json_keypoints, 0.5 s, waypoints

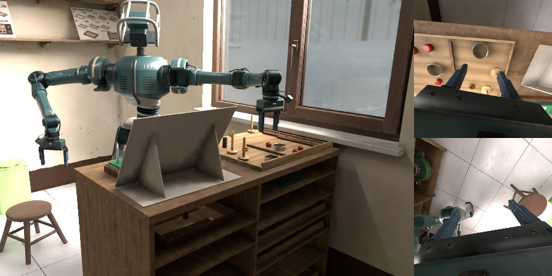R 281 -381 684, 0 0 -100, 0 -100 0, 110. L 418 645 931, 0 -1 -100, 63 -78 1, 68. Base. Camera 1850 527 1244, -96 -9 -25, -10 99 2
{"right": {"points": [281.2, -380.7, 803.5, 281.3, -315.7, 683.5, 281.1, -445.7, 683.5]}, "left": {"points": [418.2, 646.2, 1050.7, 445.8, 611.1, 931.0, 390.4, 679.1, 930.5]}, "base": [0.0, 0.0, 0.000]}

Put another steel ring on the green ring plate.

{"right": {"points": [282.0, -380.5, 804.0, 282.1, -315.5, 684.0, 282.0, -445.5, 684.0]}, "left": {"points": [425.6, 666.2, 985.7, 455.7, 634.0, 865.9, 396.4, 698.0, 865.6]}, "base": [-0.1, 0.3, 0.000]}
